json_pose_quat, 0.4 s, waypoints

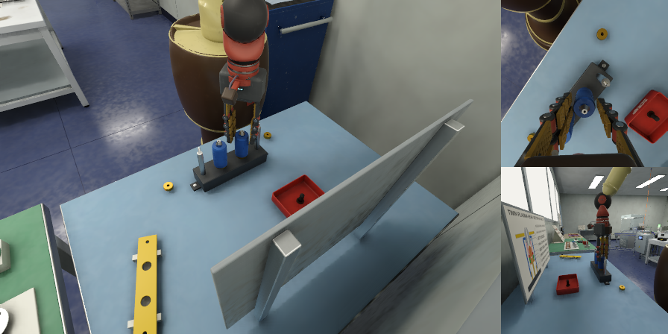R 427 -253 941, 0 0 -100, 84 54 0, 44. Camera 785 -570 1377, -46 45 -76, 67 74 4
{"arm": {"position": [0.427, -0.253, 0.941], "rotation": [0.000, -0.480, -0.877, 0.001], "gripper": 0.044}}

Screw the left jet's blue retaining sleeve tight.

{"arm": {"position": [0.426, -0.253, 0.941], "rotation": [0.001, -0.381, -0.925, 0.001]}}
